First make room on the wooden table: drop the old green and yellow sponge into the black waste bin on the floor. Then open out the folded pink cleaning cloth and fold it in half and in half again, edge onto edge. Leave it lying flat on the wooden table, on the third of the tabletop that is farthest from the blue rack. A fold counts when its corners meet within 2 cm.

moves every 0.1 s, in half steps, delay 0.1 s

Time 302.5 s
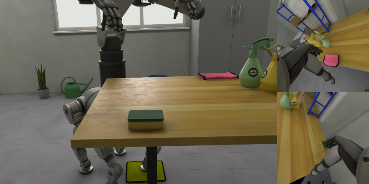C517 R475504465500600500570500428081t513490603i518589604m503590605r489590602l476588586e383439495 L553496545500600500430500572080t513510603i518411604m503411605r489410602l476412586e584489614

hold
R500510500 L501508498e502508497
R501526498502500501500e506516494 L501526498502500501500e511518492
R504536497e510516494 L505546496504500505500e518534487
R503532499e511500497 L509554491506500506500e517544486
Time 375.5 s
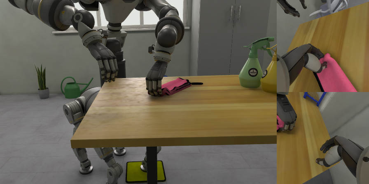C517 R473541438500600500570500429026t513520605i518559605m504559605r489559602l477560592e390472488 L513563465515597518563477574006t514466601i517448604m503446604r489446602l477445592e535495546

L506506506t501489496i500509498m500505499r500503500l500503500
Lr500503500l500503500
L506508506
L508508507t501488495i499510497m501504499r500502500l500502500
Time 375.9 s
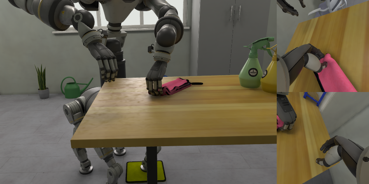C517 R473541438500600500570500429026t513520605i518559605m504559605r489559602l477560592e390472488 L514563465516597519563475574005t514466602i518449604m503448604r489450602l477449592e535494546

Lt501487495m501505499r500502500
hold
Li500510497r500502500l500501500
Lt501486494m500505498l500502500
Li500511497
hold
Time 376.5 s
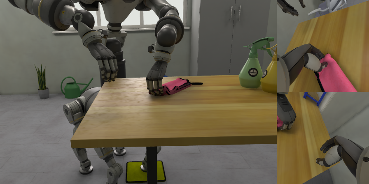C517 R473541438500600500570500429026t513520605i518559605m504559605r489559602l477560592e390472488 L514563465516597519563475574004t514466602i518449605m504449605r489453602l477452592e535494546

L499504497499500502500
L492498489495500504500t501485494m500505498r500501500
L484496480487500511500i499511496l500501500
L477496476479500518500r500501500
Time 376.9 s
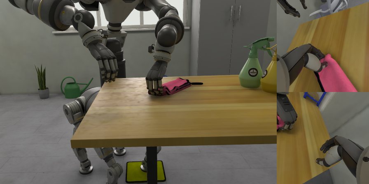C517 R473541438500600500570500429026t513520605i518559605m504559605r489559602l477560592e390472488 L512562463512598515564481575003t514465602i517449605m504450604r489454603l477452592e535495546

L478498474475500520500t501485493m500506498r500501500
L480498475475500520500
L486500483
L496500495495500504500i500513496r500501500l500501500
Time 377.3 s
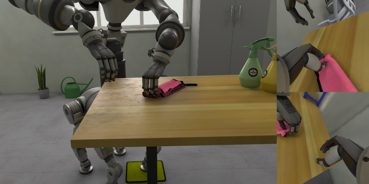C517 R473541437500600500570500429026t513520605i518559605m504559605r489559602l477560592e390471488 L508562458500600500565501576003t514465602i517449605m503450605r489454603l477453592e535499548

Lt501485494
hold
Li500513495
L502496501499500502500t501484493i500514495m500507498r500501499l500501500
L510476510490498506500e559500521
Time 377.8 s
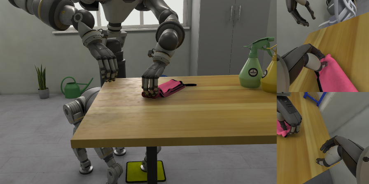C517 R473541437500600500570500429026t513520605i518559605m504559605r489559602l477560592e390471488 L507562458499600499565502576002t514465603i518449606m503450605r489455603l477454592e536499549

L520454525482496513500r500501500e602500543
L531450543480498516500r500501500e612506562
L538456555481498517500t500483493m501507497l500501500e601514574
L543468563482498515500r500501500e589520584
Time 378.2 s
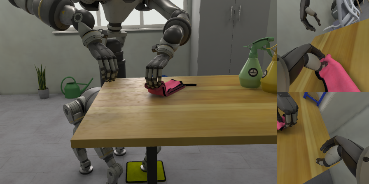C517 R473541438500600500570500429026t513520605i518559605m504559605r489559602l477560592e390471488 L511554462492599488563515576002t515464603i518449606m503451605r489456602l477455592e553499557

L547476567481498514500i498515494e575522587
L549486568483498514500r500501500e558532594
L549498568483498514500t501484492
L546512565483500514500
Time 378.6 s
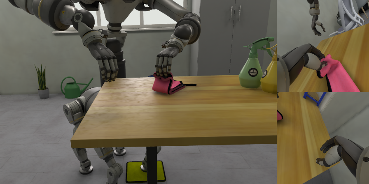C517 R473541438500600500570500429026t513520605i518559605m504559605r489559602l477560592e390471488 L522548478481594473558533574001t514463603i517449606m503451605r489457602l477455592e572506581

L545518559482500513500
L535524549483498511500
L523528536485498510500
L517532523487500511500
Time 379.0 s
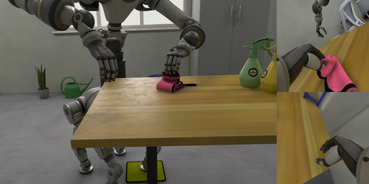C517 R473541438500600500570500429026t513520605i518559605m504559605r489559602l477560592e390471488 L530551488474589461555546570000t514463602i517449606m503451605r489457602l477455592e574513595

L514536517485498510500
L508528511489498508500i500516494
hold
hold
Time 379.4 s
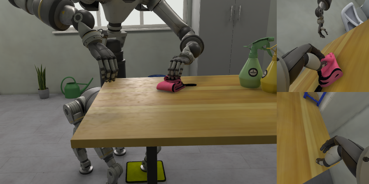C517 R473541438500600500570500429026t513520605i518559605m504559605r489559602l477560592e390471488 L533558492468582453550557565000t514463602i517448606m503451605r489457602l477455592e568522603

L500502500
hold
hold
L500498500t501485493
L499496502t501488495i500514495m501506498r500499500
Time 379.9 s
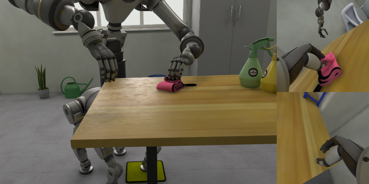C517 R473541438500600500570500429026t513520605i518559605m504559605r489559602l477560592e390471488 L533558492468582453550557565000t514463602i517448606m503451605r489457602l477455592e568522603

L501496503t500499499i500507497m500501499r500494500l499495500
L502496501t499506502i500503499m500500499r500493500l499494500
L502496501t498511502i500498499m500496500r500493500l499491500
L502496501i500501499m500498500l500496500
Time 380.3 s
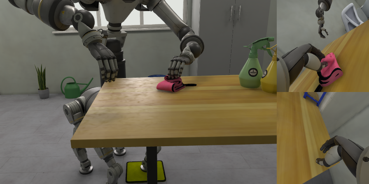C517 R473541438500600500570500429026t513520605i518559605m504559605r489559602l477560592e390471488 L533557493468582453550557565007t513469604i518449606m503450605r489451602l477449592e568522603

L502496501t499510500i500497499m500495500r500495500l500495500
L502494501t500503500i500499500m500499500r500498500l500498500
Lt500503500i500496500m500496500r500495500l500495500
L499496502t500504500i500494500m500494500r500493500l500493500
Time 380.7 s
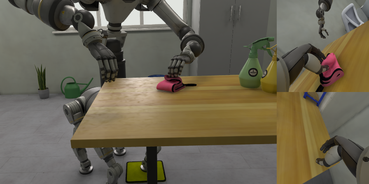C517 R473541438500600500570500429026t513520605i518559605m504559605r489559602l477560592e390471488 L534556493468582453550557565017t512476604i518447605m503447605r489447602l477445592e569521603

L499494502t500507500i500492500m500492500r500492500l500492500
L503494504
L513492514t500503500
L520484525e519488527
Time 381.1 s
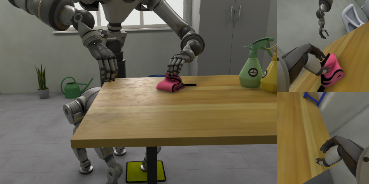C517 R473541437500600500570500429026t513520605i518559605m504559605r489559602l477560592e390471488 L534554494468582453550557565031t512483604i518439605m503439605r489438602l477437592e570520605

L518460529e532474529
L512438523e540460522
L500438516508494498500e547444510
L488452514516486495500e543440501
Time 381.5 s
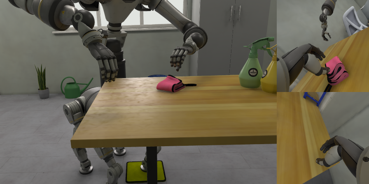C517 R473541438500600500570500429026t513520605i518559605m504559605r489559602l477560592e390471488 L537544499470584454549555567032t512483604i518438605m503439605r489438602l477437592e578512610

L479462513520482493500e529458498
L477468512523480492500
L477472512523478492500
L476470510523476492500
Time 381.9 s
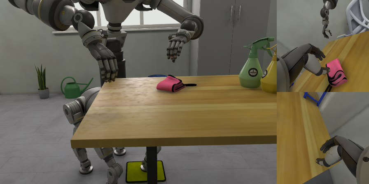C517 R473541437500600500570500429026t513520605i518559605m504559605r489559602l477560592e390472488 L533536503481591464542540581032t512483604i518438605m503439605r489438602l477437592e582507609

L475470511524474490500
L475468511524474490500
L475470511525476491500
L475470511525476491500
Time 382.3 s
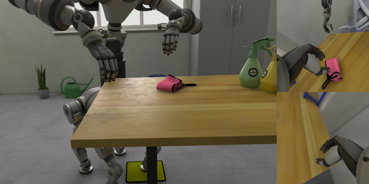C517 R473541438500600500570500429026t513520605i518559605m504559605r489559602l477560592e390471488 L527530506493598479527522594032t512483604i518438605m503439605r489438602l477437592e579509601

L482480508517484494500
hold
L499500502503498499500
L500500500
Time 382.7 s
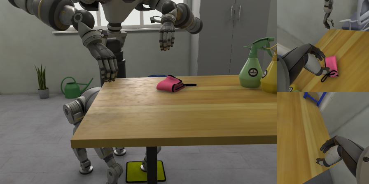C517 R473541438500600500570500429026t513520605i518559605m504559605r489559602l477560592e390472488 L525527507497599487520514597032t512483604i518438605m503439605r489438602l477437592e578508596

hold
hold
L513504518498498499500
L529508542496492500500
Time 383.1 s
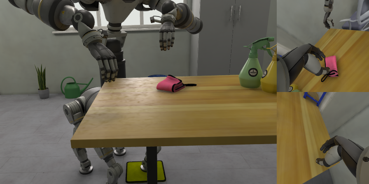C517 R473541437500600500570500429026t513520605i518559605m504559605r489559602l477560592e390471488 L526528508497599486519514597032t512483604i518438605m503439605r489438602l477437592e578508598

L540510556493488501500
L540512559493488501500
L541514557493488501500
L541514557493488501500
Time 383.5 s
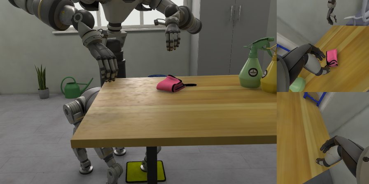C517 R473541437500600500570500429026t513520605i518559605m504559605r489559602l477560592e390471488 L535530521498598481511519598032t512483604i518438605m503439605r489438602l477437592e581509616

L541512557493486501500e509484587
L540512556495488502500
L526510540496492503500
L511504517497496501500
